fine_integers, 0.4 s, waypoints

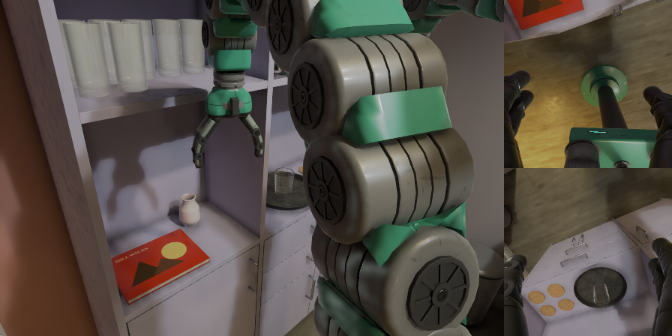R 559 -214 411, 0 0 -100, 0 100 0, 126, tips 0 -75 146, 12 74 147, -12 74 147. L 561 206 406, 1 0 -100, -1 -100 0, 119, tips 0 69 146, 12 -68 147, -12 -68 147. Camera -33 407 695, 82 -35 -46, -38 -92 3
55900,-21383,41129,3,31416,0,12610,0,-7487,14559,1151,7361,14675,-1152,7361,14675,56100,20595,40637,-31386,226,-167,11937,0,6891,14585,1152,-6755,14699,-1151,-6755,14699

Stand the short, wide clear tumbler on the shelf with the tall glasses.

55904,-21378,41128,1,31415,0,12610,0,-7487,14559,1152,7360,14675,-1151,7360,14675,57883,14444,37637,-31404,1916,-2130,11058,0,6291,14548,1151,-6184,14658,-1151,-6185,14658
